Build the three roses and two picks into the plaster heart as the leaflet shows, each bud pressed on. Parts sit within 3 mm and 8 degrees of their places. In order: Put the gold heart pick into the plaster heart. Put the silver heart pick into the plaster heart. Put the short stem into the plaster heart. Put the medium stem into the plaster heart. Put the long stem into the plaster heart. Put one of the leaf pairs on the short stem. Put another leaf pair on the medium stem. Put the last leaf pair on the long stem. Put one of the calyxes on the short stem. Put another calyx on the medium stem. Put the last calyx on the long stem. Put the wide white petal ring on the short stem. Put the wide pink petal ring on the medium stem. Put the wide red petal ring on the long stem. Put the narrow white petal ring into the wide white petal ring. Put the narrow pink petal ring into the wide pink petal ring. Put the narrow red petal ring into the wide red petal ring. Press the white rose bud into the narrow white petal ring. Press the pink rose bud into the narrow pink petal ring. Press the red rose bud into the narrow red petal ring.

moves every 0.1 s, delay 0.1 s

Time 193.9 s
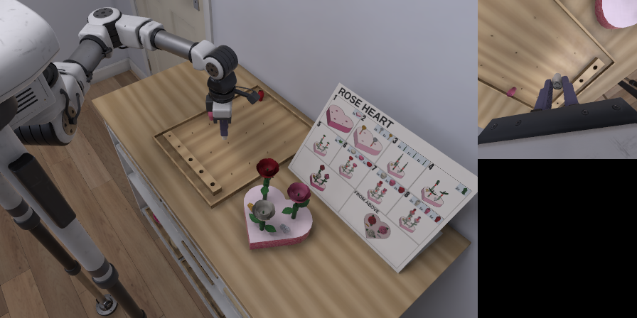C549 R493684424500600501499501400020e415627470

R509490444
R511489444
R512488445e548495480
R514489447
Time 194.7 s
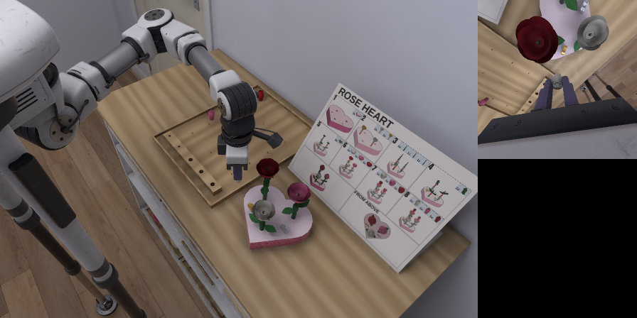C549 R504675378500600501498501400020e454620453

R530492462
R525498474
R518503486
R509503495
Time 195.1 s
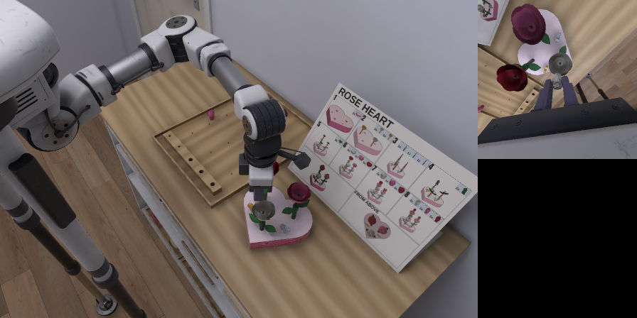C549 R515672362499600500498500400020e469618439

R503502499
hold
R500500500
R500500500
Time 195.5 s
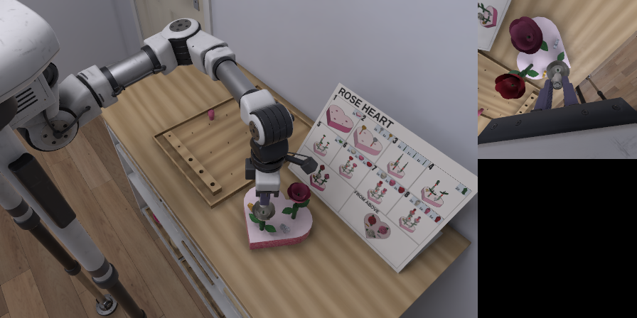C549 R518673360500600500498500400020e470618438

R500502500
R500505500
R500507500
R500507500
R501507500
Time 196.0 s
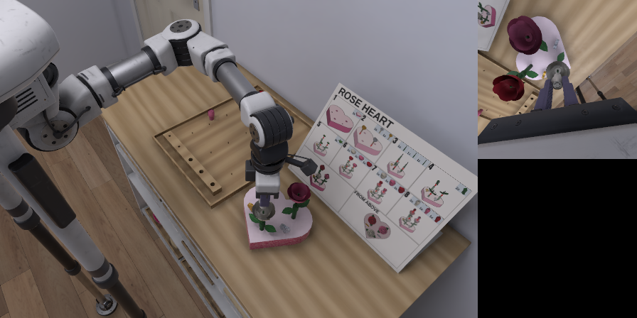C549 R518674360500600500498500400020e470619438

R501507499
R500507499
R500506500
R500506500
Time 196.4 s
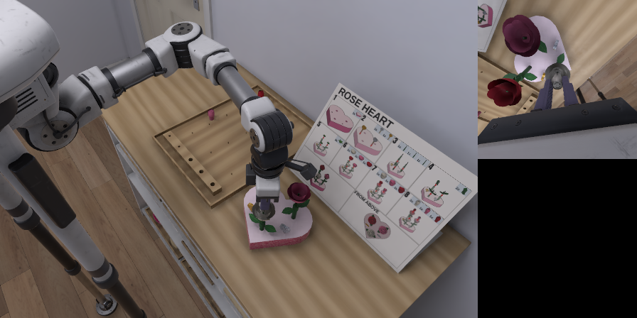C549 R518677360500600500498500400020e470621437

R500506500
R499506500
R499506500
R500507500
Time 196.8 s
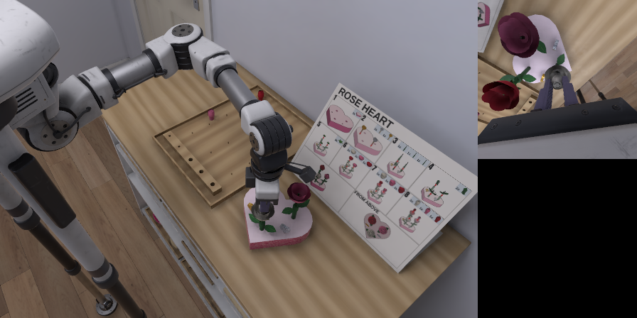C549 R518679360500600500498500400020e470622438

R500508501
R500509501
R500509501e501508500
R500500500500500500500
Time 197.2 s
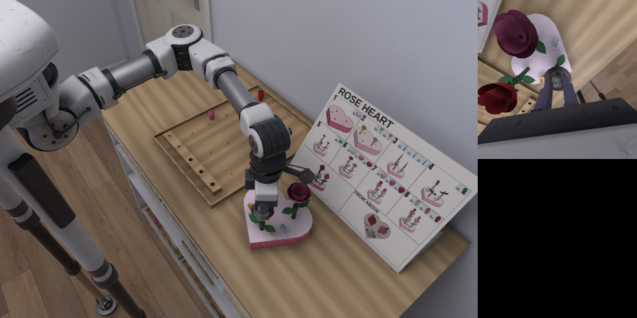C549 R518681360500600500498500400020e470622438

R500499500
hold
R500499501
hold
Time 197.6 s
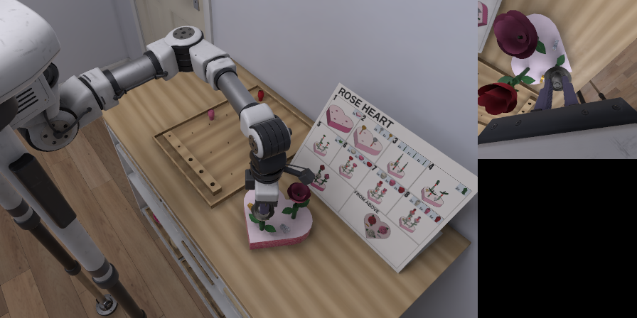C549 R518681360500600500498500400020e470623438

hold
R500499500500500500514
R500499500501500501511
R500499500
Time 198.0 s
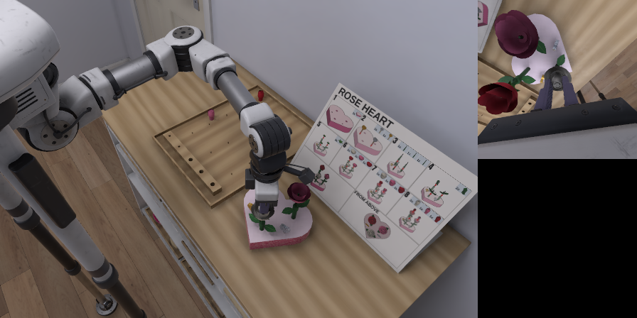C549 R518681360500600500498500400020e470623438

R500499500500500500500
hold
R500493500
R500483501
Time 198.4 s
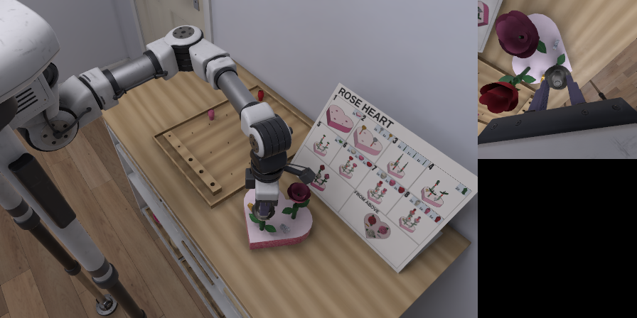C549 R518681360500600500498500400034e471623438

R493474508
R483470519500500500506
R475474531
R471484540
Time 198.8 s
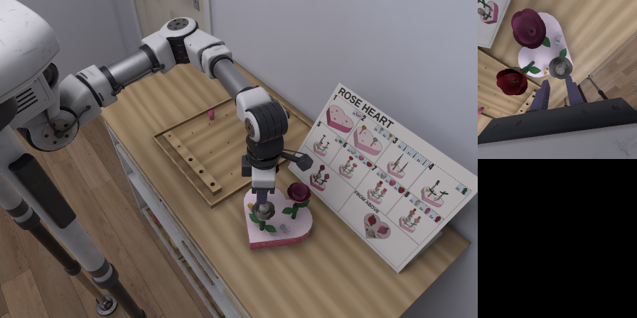C549 R515671364500600500498500400031e467618441

R471495546
R473502548
R477508549
R480512549
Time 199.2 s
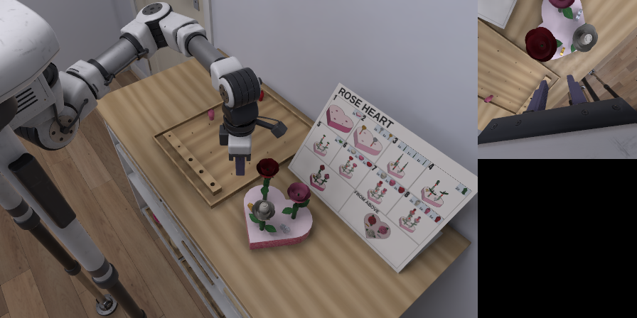C549 R503667382501600500498500400038e450617456

R483516550
R484518550
R486520550
R488521550
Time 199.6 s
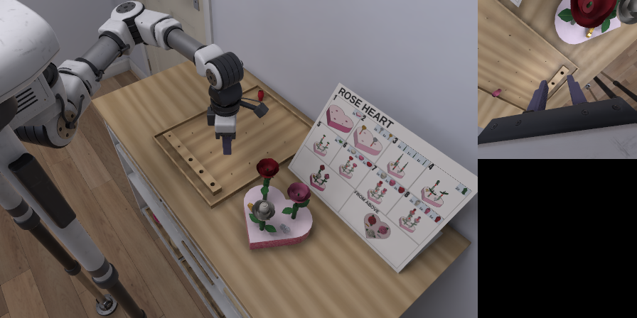C549 R495673403500600500498500400038e429622466

R490522550
R491523550
R493523551e467515505
R493522551
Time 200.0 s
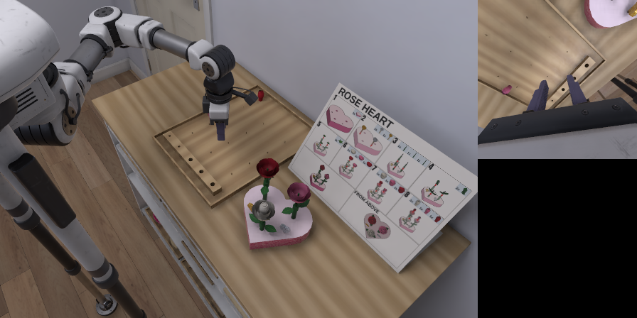C549 R490683425500600500498500400038e412628471

R493521551
R492520552501500500500
R491519552
R489518551
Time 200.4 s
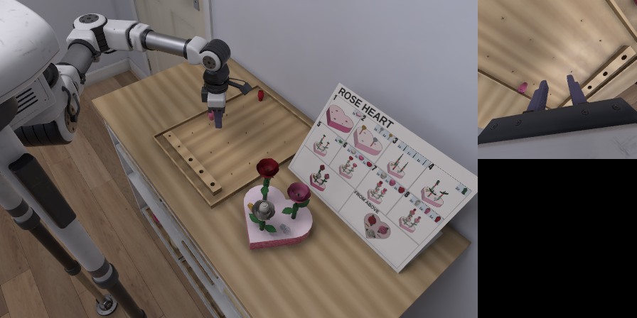C549 R487692446500600500498500400038e400633471

R488515548
R487512546
R488510536
R490510524
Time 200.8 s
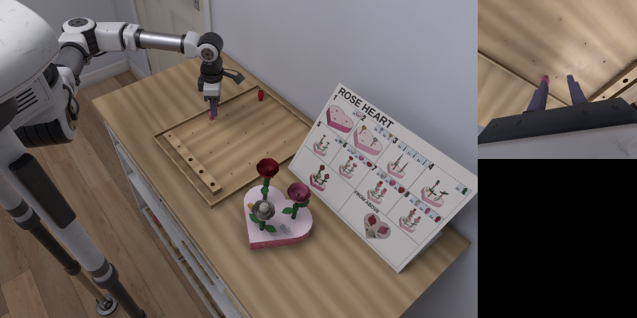C549 R482699467500600500498500400038e391635471

R494507511
R497503504
hold
hold
